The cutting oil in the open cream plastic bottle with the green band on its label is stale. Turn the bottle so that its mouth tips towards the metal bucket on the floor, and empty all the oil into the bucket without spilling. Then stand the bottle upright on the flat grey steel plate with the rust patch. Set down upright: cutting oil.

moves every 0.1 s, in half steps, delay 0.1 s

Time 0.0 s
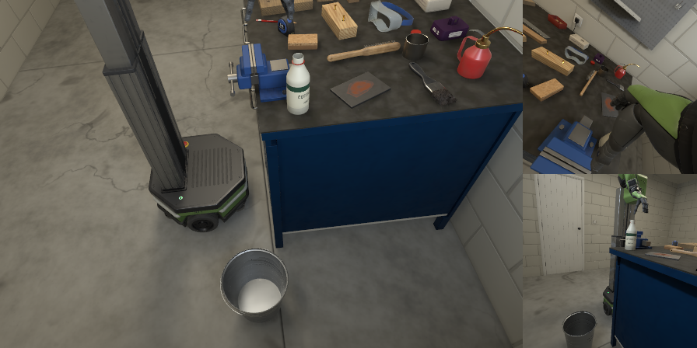C552 R492624487499600501600501508096t515488623i521606624m504606625r487607622e469511451

hold
R506498492504504499500
R516498476512510498500
R527498458522514495500
R531500446528518495500
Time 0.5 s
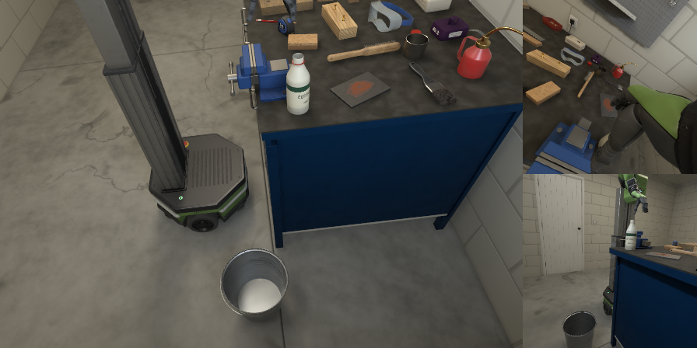C552 R494624485500600507600500503096t515488623i521606624m504606625r487607622e466512446

R532502442531520492500
R530506442531520492500
R529508445530520490500
R525512446530518490500
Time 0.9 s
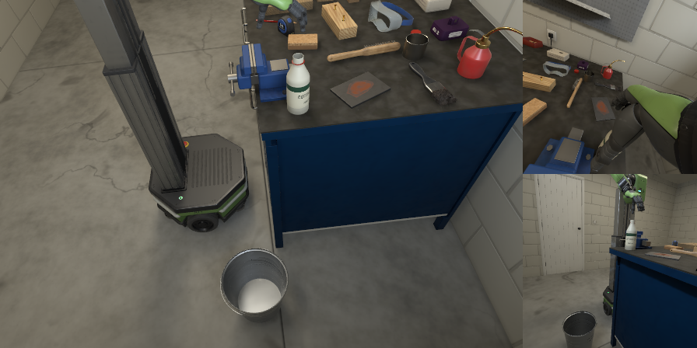C552 R501625474507596528599496489096t515488623i521606624m504606625r487607622e446524426

R518516446530518490500
R514518445532518490500
R508524447532518490500
R503528451532518490500
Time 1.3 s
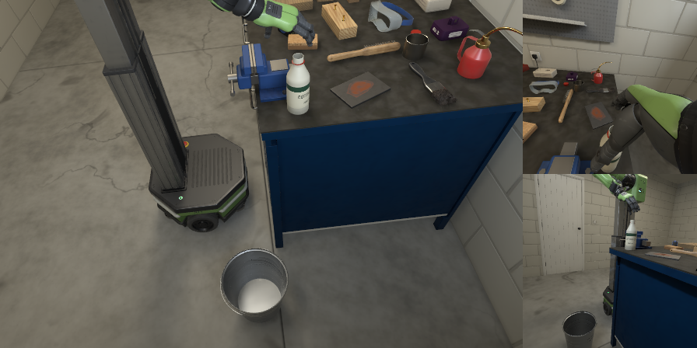C552 R505628464518586547597494476096t515488623i521606624m504606625r487607622e427542416

R498534454533518492500
R493536458533518492500
R490542461533518492500
R486544462531516492500
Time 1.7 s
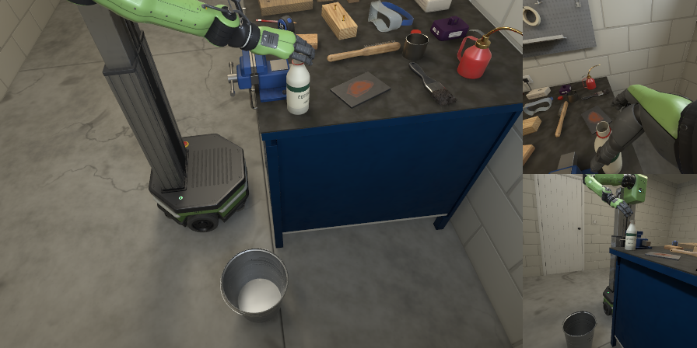C552 R505634456529572563593496463096t515488623i521606624m504606625r487607622e412561415

R483544466531516492500
R484540469529514493500
R486534475523512495500
R488528481518510496500
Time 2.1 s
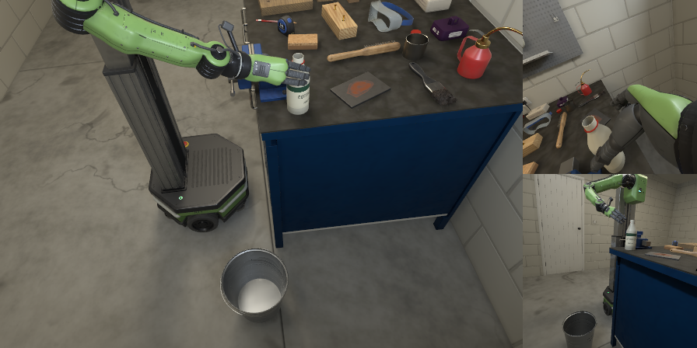C552 R502643449540554574588501452096t515488623i521606624m504606625r487607622e401580422

R493518490512508498500
R497508497
hold
R500500500
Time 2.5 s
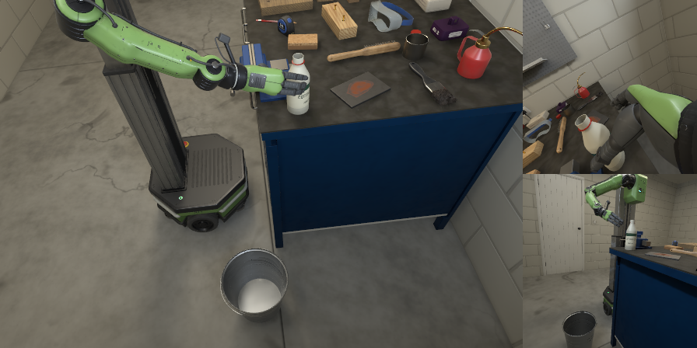C552 R501645448543549575586503449096t515488623i521606624m504606625r487607622e399583423

hold
R504510507499506498500
R512524519499516496500
R522540535499528496500
R530552549499534498500
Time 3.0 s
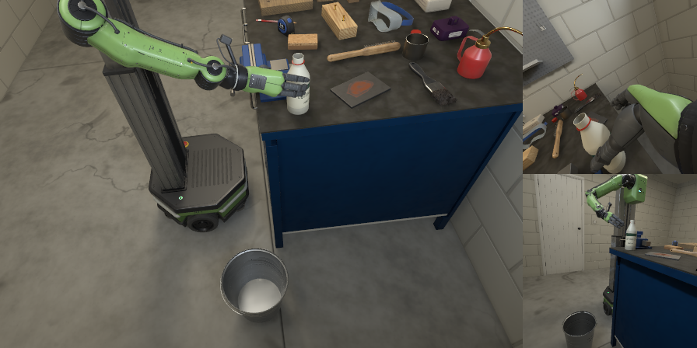C552 R503648450550549572582501443096t515488623i521606624m504606625r487607622e398588426

R536556554500532500500
R539554551501526502500
R537546538501518502500
R530536528501512502500
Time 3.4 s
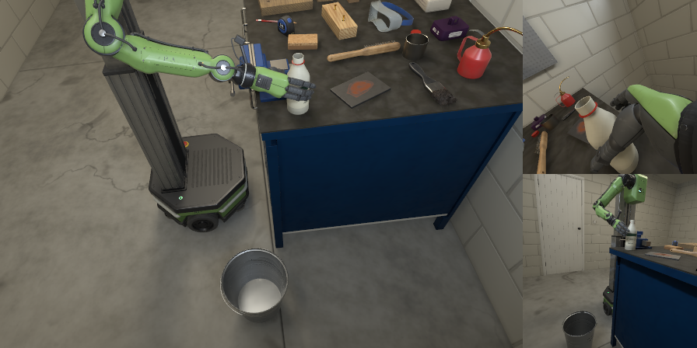C552 R511659460564549560568501427096t515488623i521606624m504606625r487607622e396608443

R518522517
R506510506
hold
hold
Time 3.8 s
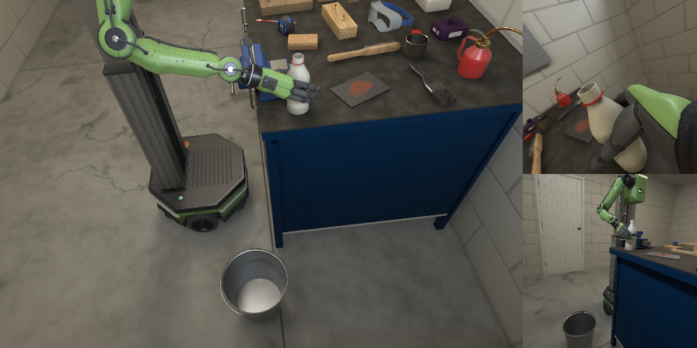C552 R515663463566549558565502424096t515488623i521606624m504606625r487607622e399615452

Rt500501500i500499500m500499500r500499500
R503500501500500500500t500509501i500491501m500491500r500491500
Rt500511501i500487501m500488500r500488500
Rt500515501i500486501m500488500r500488500
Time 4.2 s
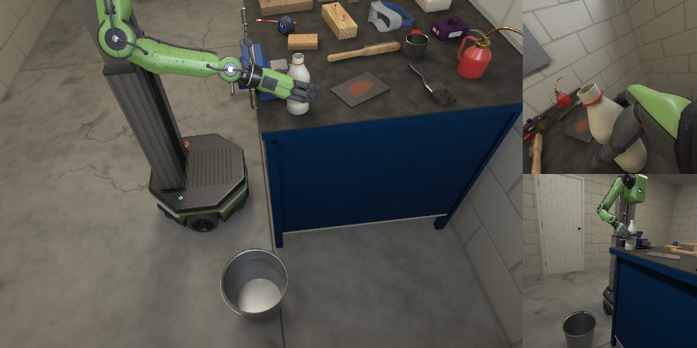C552 R515663463566549557565502424092t515493624i521600625m504601625r488601622e400615452

Rt500513500i500488500m500488500r500488500
Rt500512500i500489500m500488500r500488500
Rt500501500i500489500m500488500r500488500
Rt500497500i500488500m500488500r500488500
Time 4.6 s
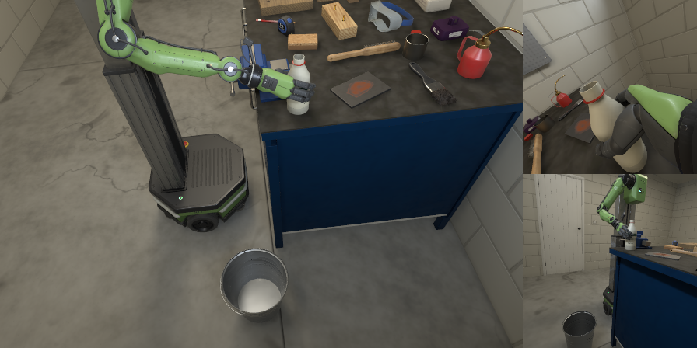C552 R515663463566549557565502424060t515508624i521582626m504584625r488584622e400615452

Ri500488500m500488500r500488500
Rt500508500i500498500m500501500r500500499
Rt501526498i500495498m500501499r500499500
Rt502539495i500490497m500498498r500498499
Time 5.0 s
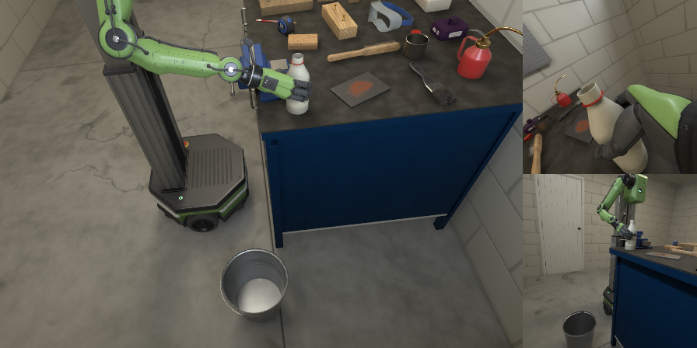C552 R515663463566549557565501424055t516507624i521575625m504580626r487581622e400615452

Rt502536494i499483496m500492498
Rt501534493i499477495m500486497
Rm500485497
R500494500t500533493
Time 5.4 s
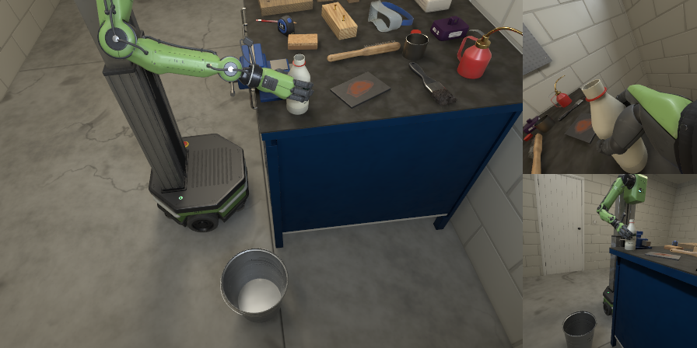C552 R515663463566549557565502424051t517512624i521576625m504580625r487582622e400615452

R498486501m500487497r501494499
R500472500500498500500
R500460500
R500452500500498500500
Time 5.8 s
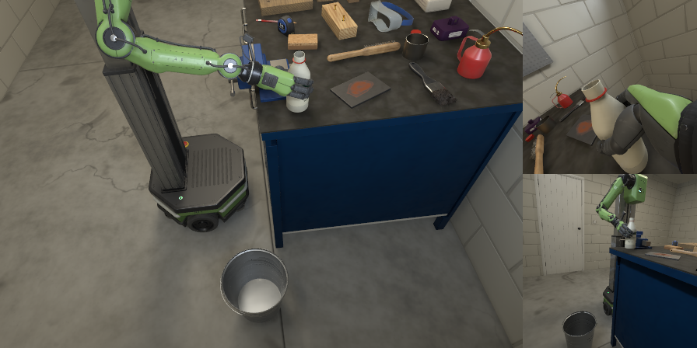C552 R515660463565549558566502425051t516512624i521575625m503580625r487581621e399614450

R500448500500496500500
R498458501
R498478501
hold
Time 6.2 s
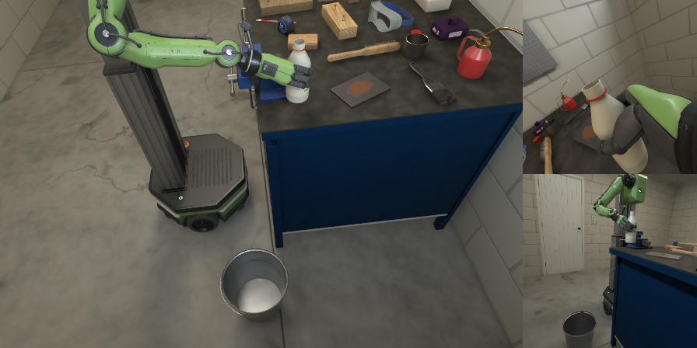C552 R515651463564549559567502426051t516512624i521575625m503580625r487581621e398608443

hold
R498498482497496499500
R497498457495494497500t499534493m501487497
R491500433493492498500
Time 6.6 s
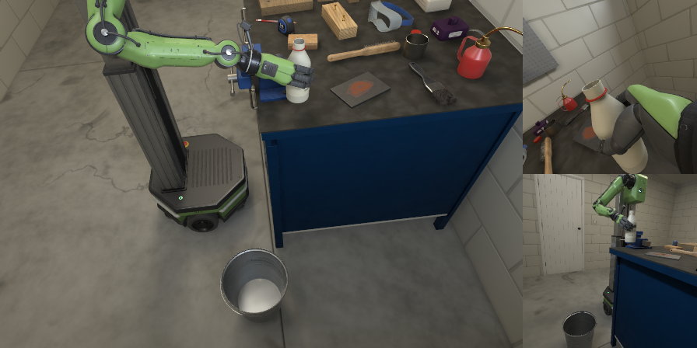C552 R515651460564549559568500427051t516512624i521575625m503580625r487581621e398608442

R487504420495490497500
R480506405497492499500
R474508397499492498500
R465516398t503532492i500480495m500487497r501493499
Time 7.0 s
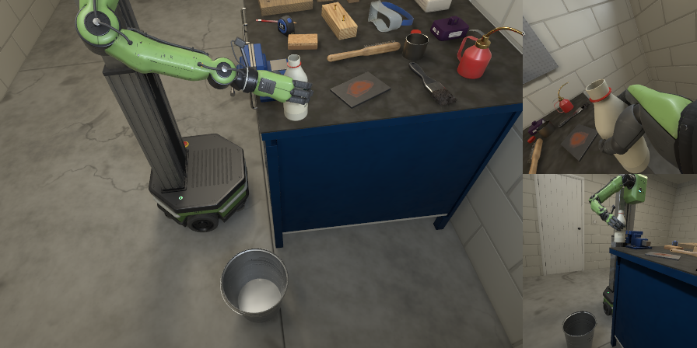C552 R511652440560550563573497432046t513514624i520572625m504578625r487582621e401596432

R456526403500498500500
R447538412498502501500
R439548421498504501500
R433558433500508500500
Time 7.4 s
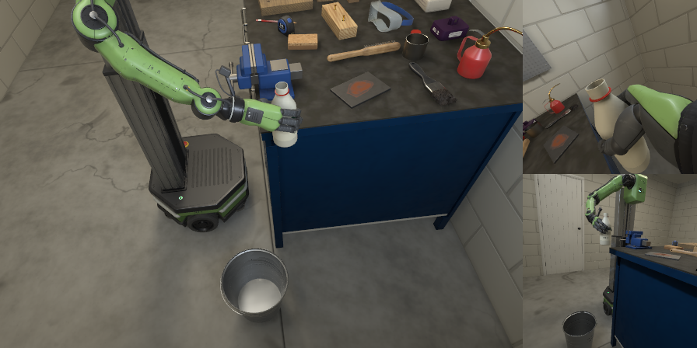C552 R502658423560550563574497432046t514514623i521572624m504577625r488581621e401594430

R429562441500510500500
R425568450500514500500
R424570459500516500500
R427568469500516500500
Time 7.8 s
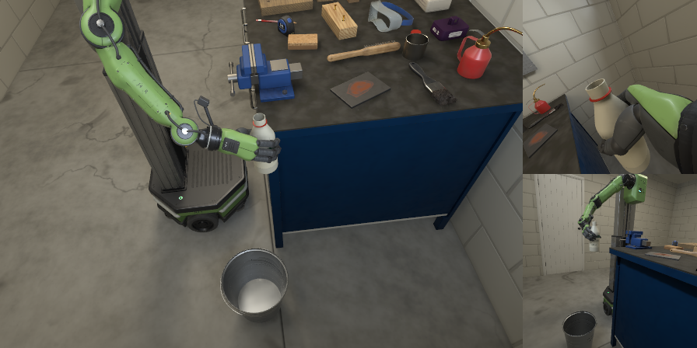C552 R488671411564549558568497427046t514514623i521572624m504577625r488581621e401600435

R433560475499516503500
R443550480497514505500t504534493i499481496r500493500
R455538485495512506500
R475522493
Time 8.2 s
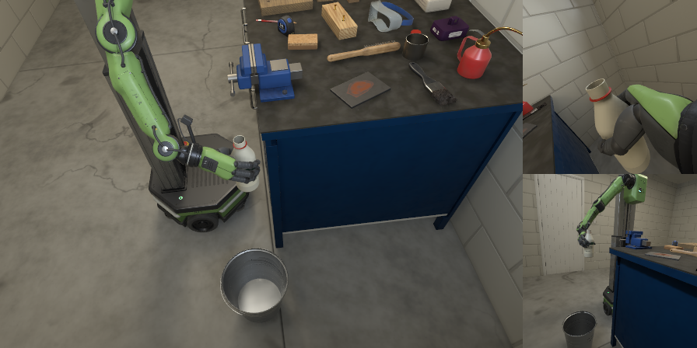C552 R475683406569551551561498420046t515514624i521572625m504577625r487581621e405607441

R491508499499502503500
R500500500
hold
hold
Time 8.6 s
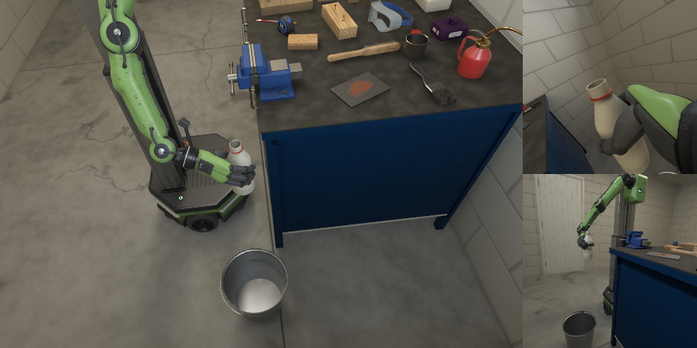C552 R473685405569552549559498419046t515513624i520572625m504577625r487580622e406608442

hold
hold
hold
hold
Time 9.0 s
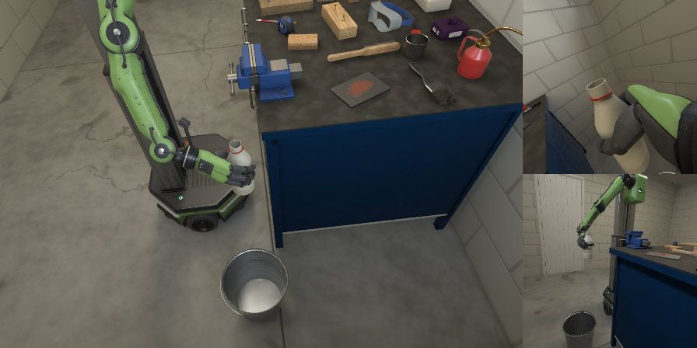C552 R473685405569552549559498419046t515513624i520572625m504577625r487580622e406608442

R500502500
R500508500e500510500
R500520500e497520499
R500530500e497532499
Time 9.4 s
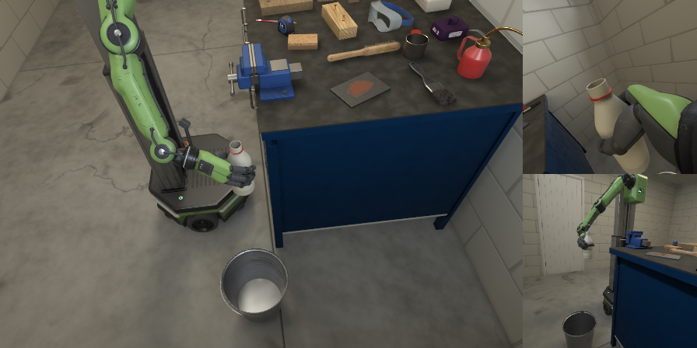C552 R473686405569552549559498419046t515513624i520572625m504577625r487580622e407609443

R500540500e500540500
R500550500e503546503
R500558500e508552506
R500556500e506552505
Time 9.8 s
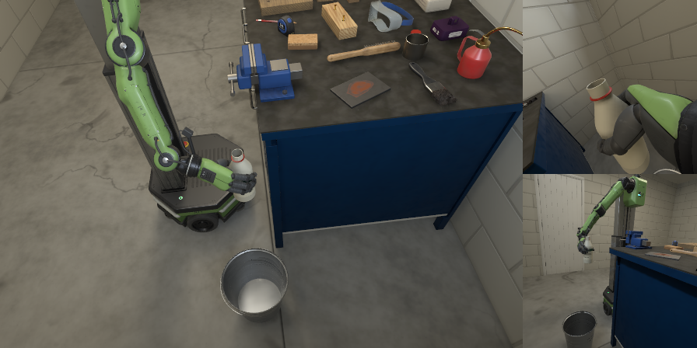C552 R473697405570553549559498419046t515513624i520572625m504577625r487580622e407620443

R501552497e503548503
R501548496t501534492i500481495r501493499e500546500
R501548497e500546500
R499550498e500546500
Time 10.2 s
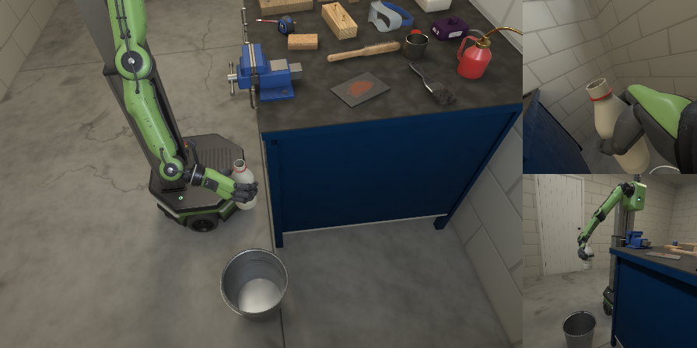C552 R473707405570553548558497419046t515513623i520572625m504577625r487580622e407630443

R499550498e501548502
R499550498e500546500
R501548497e500546500
R501550497e500546500
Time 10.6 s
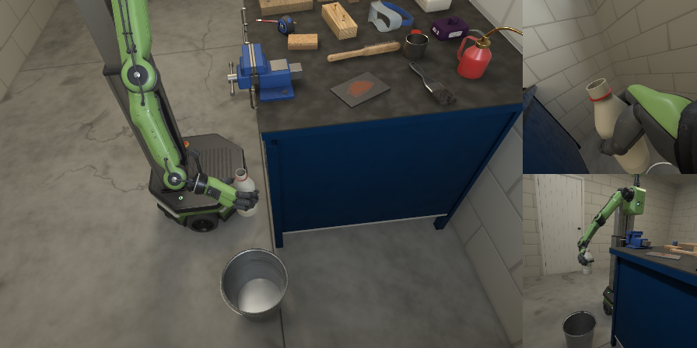C552 R473716405570553548558497419046t515513623i521572624m504577625r487580622e407638443

R501548497e500546500
R499548498e500546500
R499550498e500546500
R499550498e500546500
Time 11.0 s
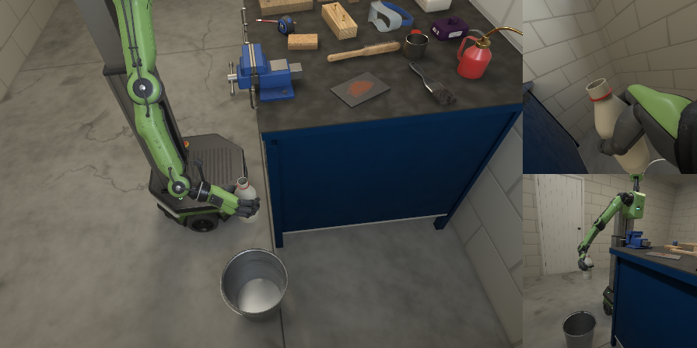C552 R473727405570553548558497419046t515513623i521572624m504577625r487580622e407650443

R502548499e500546500
R502546499e497544499
R499540498e494542495
R499530498e494534494
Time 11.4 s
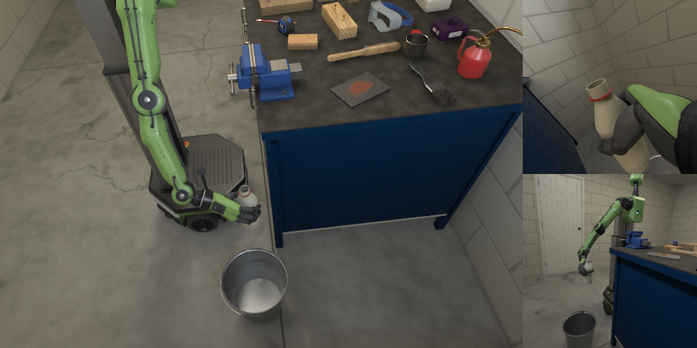C552 R473735405570553549559498419046t515513623i521572624m504577625r487580622e407658443

R499518498e497520497
hold
hold
hold
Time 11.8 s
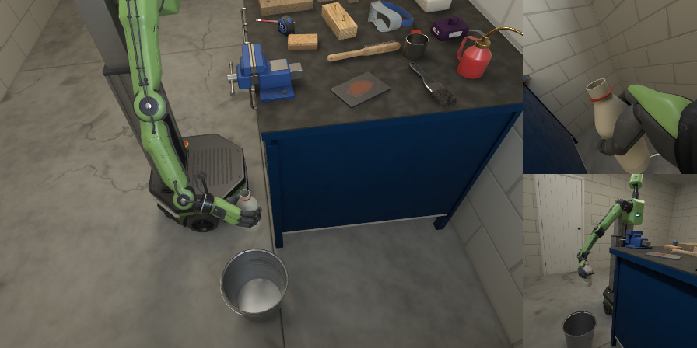C552 R473739405569552550559498419046t515513623i521572624m504577625r487580622e406662442

R501504502
R501512502e500512500
R500522500e497522499
R499532498e497534499
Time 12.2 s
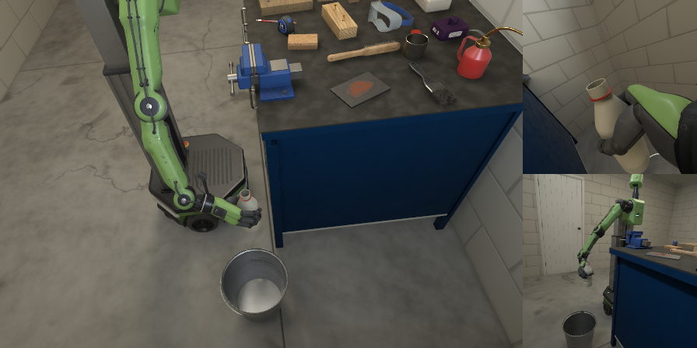C552 R473740405569552549559498419046t515513623i521572624m504577625r487580622e407663443

R499540498e500540500
R500550500e503548503
R500560500e508552506
R500558500e506552506
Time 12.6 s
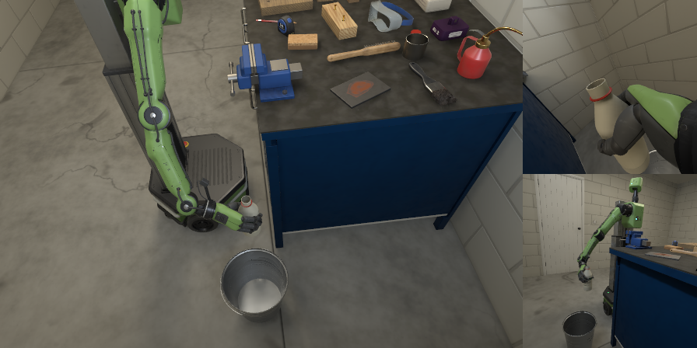C552 R473751405570553549558498419046t515513623i521572624m504577625r487580622e407674443

R501550497t503534493i500482496m500488496e503548501
R501548497e500546500
R501548497e500546500
R499550498e500546500
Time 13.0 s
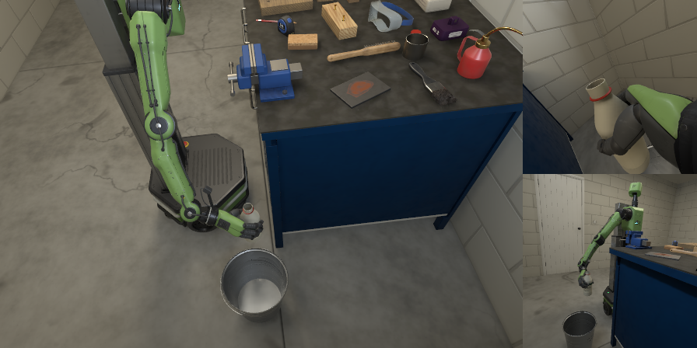C552 R473761405570553548558497419046t515513624i521572625m504577625r487580621e407684443

R501548497e500546500
R499550498e501548502
R499550498e500546500
R499548498e500546500
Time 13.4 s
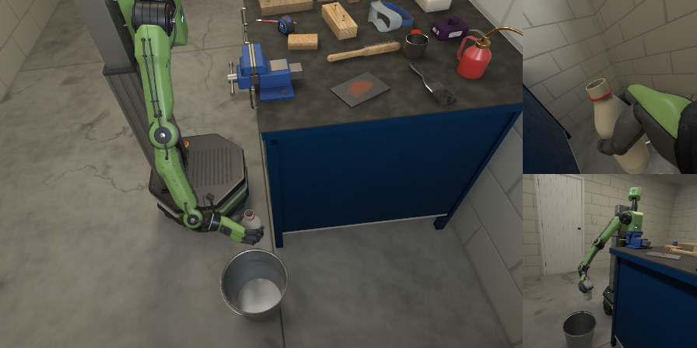C552 R473771405570553548558497419046t515513624i521572625m504577625r487580621e407694443

R501548497e500546500
R501548497e500546500
R501550497e501548502
R502550499e500546500
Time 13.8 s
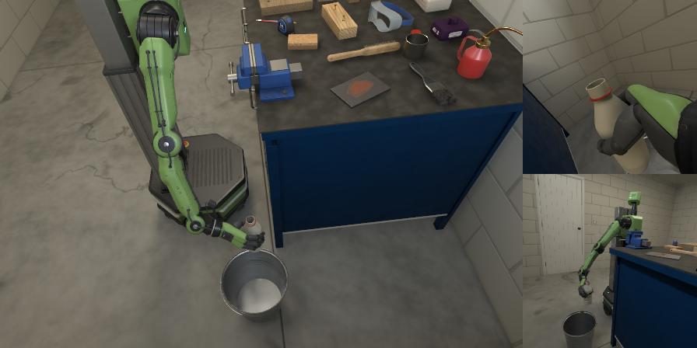C552 R473780405570553549558498419046t515513624i521572625m504577625r487580621e407702443

R500548500e500546500
R499546498e497544499
R499540498e494542495
R501530497e494532494
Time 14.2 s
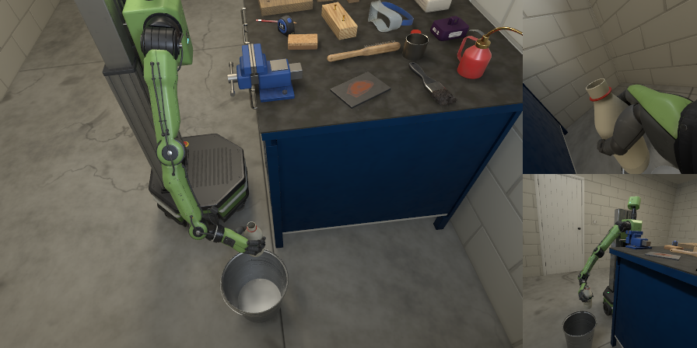C552 R473790405570553549559498419046t515513624i521572625m504577625r487580621e407712443

R499516498e497518497
hold
hold
R501500502
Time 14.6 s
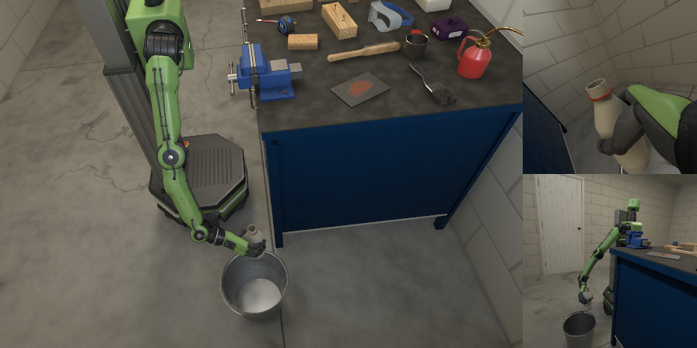C552 R473793405569552550559498419046t515513624i521572625m504577625r487580621e406716442

hold
hold
R480520490491504511500
R462540479484508522500
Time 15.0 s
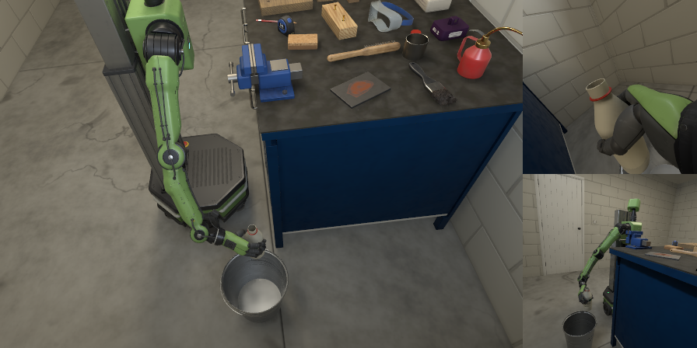C552 R473793405569553549559498419046t516513624i521572625m504577625r488580621e406716442

R444556470476510531500
R440560464472510536500
R440558464468508539500
R445552465468506539500
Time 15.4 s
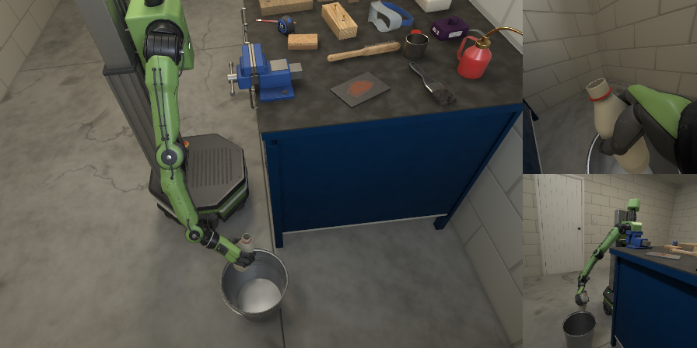C552 R460807397555577531554495416046t516513624i521572625m504577625r488580621e404717443

R449546466468502539500
R452542467468500539500
R458536467469498541500
R465530469469496541500
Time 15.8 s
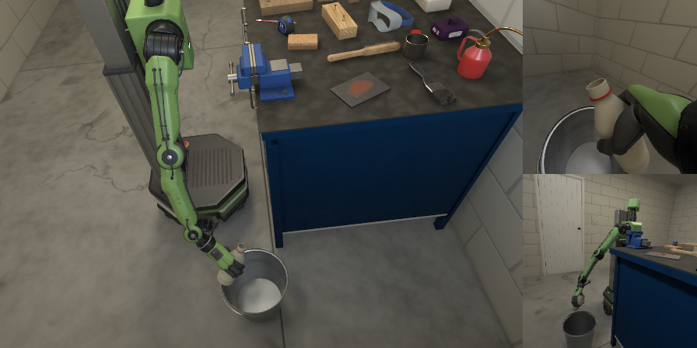C552 R450816390535593514555492417046t516513624i521572625m504577625r488580621e405718444

R471520469471490541500
R476514470473488540500
R484504469474486538500
R490500470475482535500
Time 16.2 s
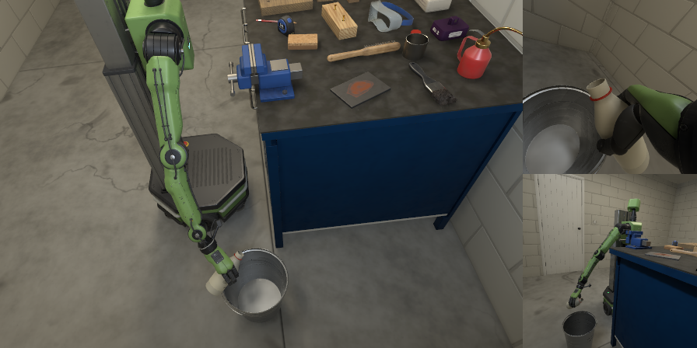C552 R443820383507600495563492422046t516513624i521572625m504577625r488580621e408718445

R497492470477480533500t501534493i500483496
R502488472480480529500
R506484473481478527500
R509482474481476525500
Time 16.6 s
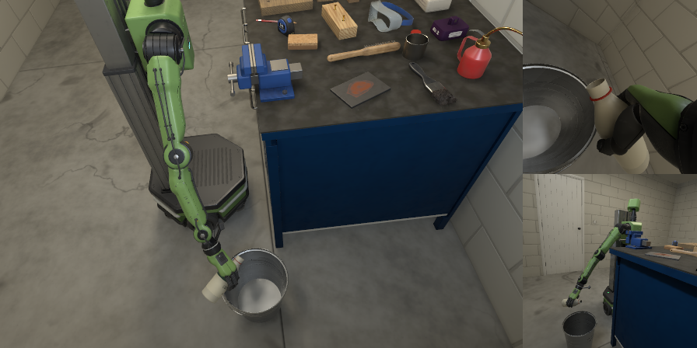C552 R441819376487597479574496433046t516513624i521572625m504577625r488580621e411717444

R512480473483476524500
R516480476482474523500
R518478477483474520500
R521478479483472520500
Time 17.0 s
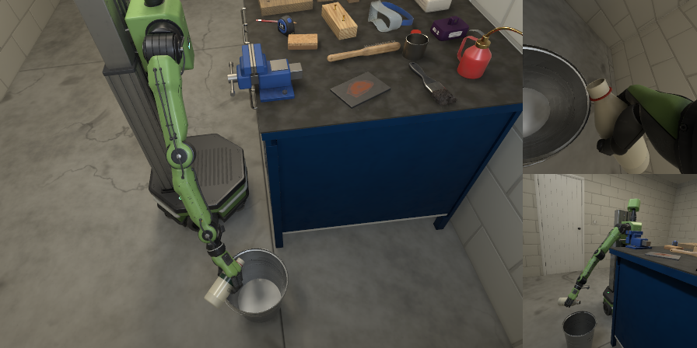C552 R443815370477590464585501448046t516513624i521572625m504577625r488580621e414716443

R525476479483472518500
R527478481483470518500
R528478483484470516500t502536491i499481495m500488497r500495500
R529480486484470516500
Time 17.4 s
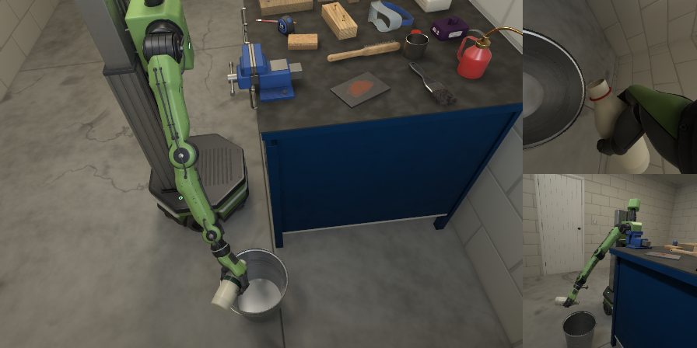C552 R448810364474582449594508466046t516513624i521572625m504577625r488580621e417715441

R530480488483470514500
R533480492483470514500
R534480494483468512500
R535482497484468509500
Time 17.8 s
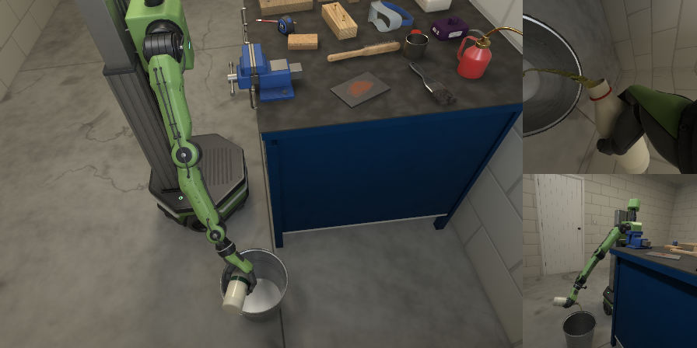C552 R455805361481572433598516489045t516514623i521572625m504577625r487581622e420713441

R534484500484468509500
R537486503483468507500
R536488507483468507500
R535490512483468505500
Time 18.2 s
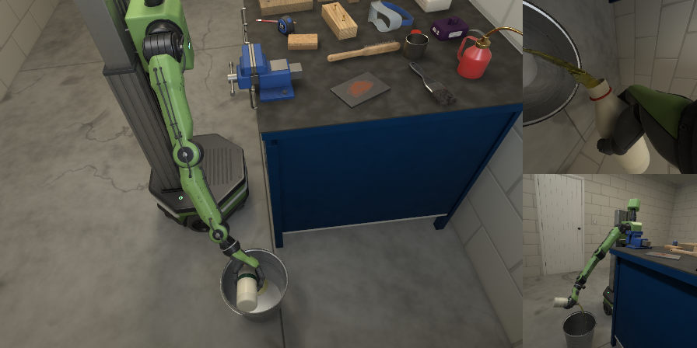C552 R462802360492563423598520507045t516514623i521572625m504577625r487581622e421713441

R535492516483466505500
R535492518480466504500
R534492523480464502500
R534492527479464500500
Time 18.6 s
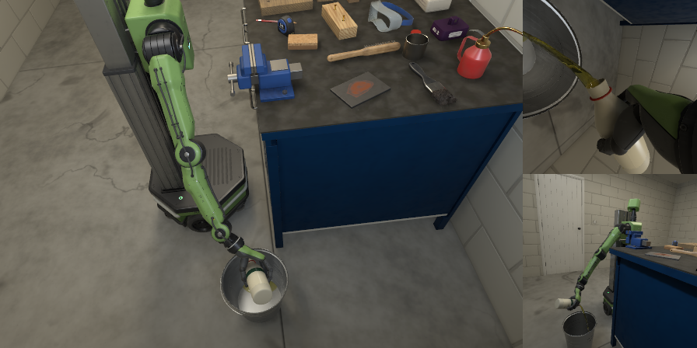C552 R472799363513551415592527529045t516514623i521572625m504577625r487581622e423714442

R533492531479464500500
R534492535479464498500
R534490540476462497500
R532490547475460493500
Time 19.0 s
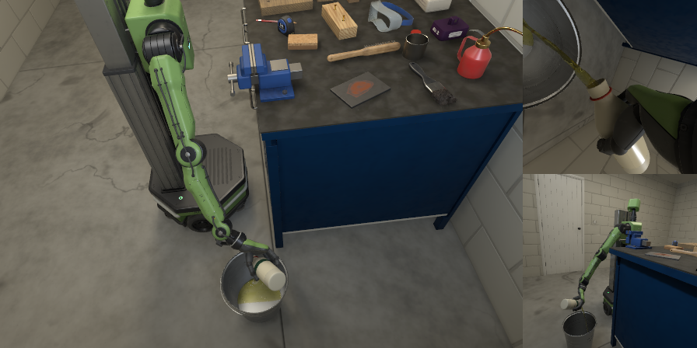C552 R479797369533539414583531546045t516514623i521572624m504577625r487581622e423715444

R529490552472460492500
R528488554472462490500
R525486553472464490500
R523486552472468490500
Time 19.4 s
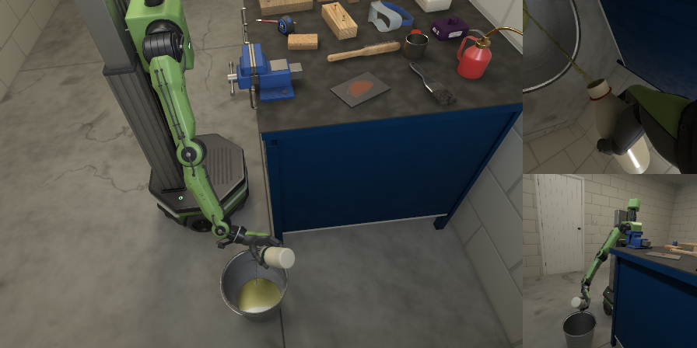C552 R486794380558520421570537560045t516514623i521572624m504577625r487581622e422718446

R518486545476474491500
R513488536481480492500
R507494521
R503498510495496497500
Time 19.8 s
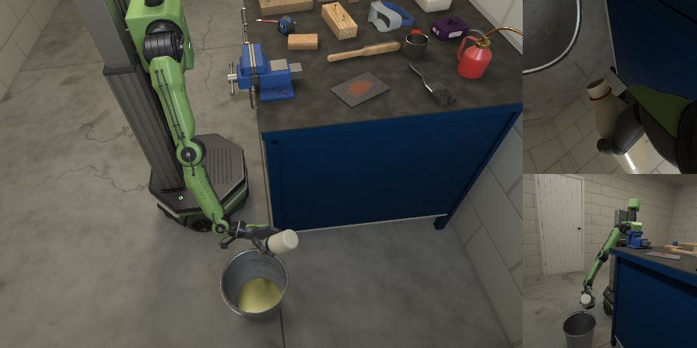C552 R490791389571504430562543565045t516514623i521572625m504577625r487581622e421720448

hold
hold
hold
hold
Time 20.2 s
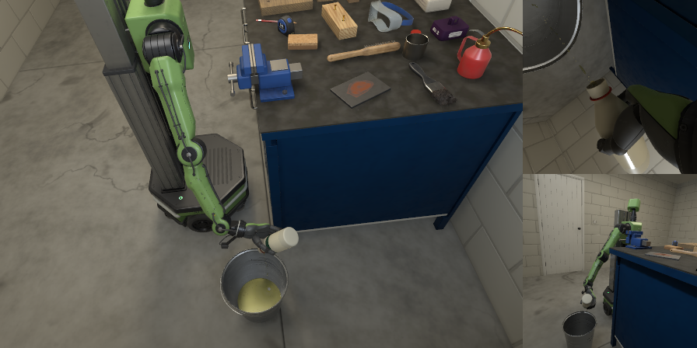C552 R491790389572502430562544565045t516514623i521572625m504577625r487581622e422720449

hold
hold
hold
hold
